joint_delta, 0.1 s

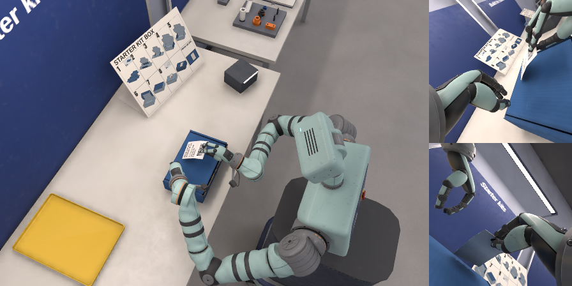R joints 59 28 -61 122 -18 -107 106, 544 -20 953, 93 -1 -36, 36 0 93, 0, tips 14 33 104, 21 39 104, 3 43 105. L joints 59 35 -11 108 84 -95 32, 595 103 940, 20 -23 -95, -69 66 -31, 8, tips 12 -29 105, 17 -50 105, 4 -50 105. Torso joints 144. Base. Camera 234 584 2137, 21 -47 -86, -91 -41 0

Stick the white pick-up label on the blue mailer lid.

R493485506492493491508501t505517493i494490495m501493496 L500500500500500500500501t500500500i500500500m500500500 B500500500
